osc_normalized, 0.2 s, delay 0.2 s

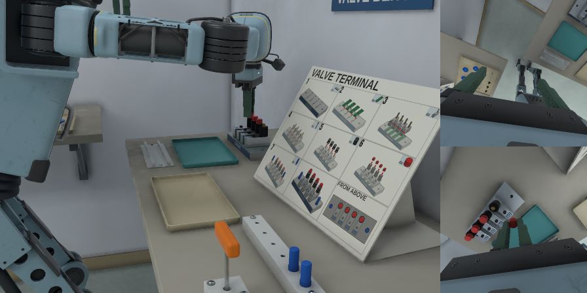R 553 -148 128, -1 0 -100, -71 -70 0, 17. L 330 279 391, 0 0 -100, 0 -100 0, 110. Base. Camera -52 -1196 381, 42 86 -28, 90 -44 -1

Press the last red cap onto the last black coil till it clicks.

[0.067, 0.011, -0.045, -0.004, 0.002, 0.305, 0.85, 0.000, 0.000, 0.000, 0.000, 0.000, 0.000, -1.00, 0.000, 0.000, 0.000]
